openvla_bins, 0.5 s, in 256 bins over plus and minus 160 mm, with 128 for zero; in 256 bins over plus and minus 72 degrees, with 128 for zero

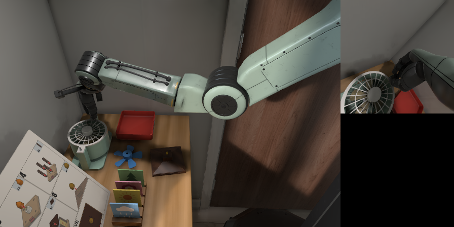R -270 -6 870, 1 76 65, -46 -57 68, 14, tips 20 39 148, 31 72 150, 8 72 149, -14 50 73. Base. Camera 1426, 0 -76 -65

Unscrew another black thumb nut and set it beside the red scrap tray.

128 128 129 129 92 96 1 128 129 128 128 128 128 128 128 128 128 128 127 128 128 128
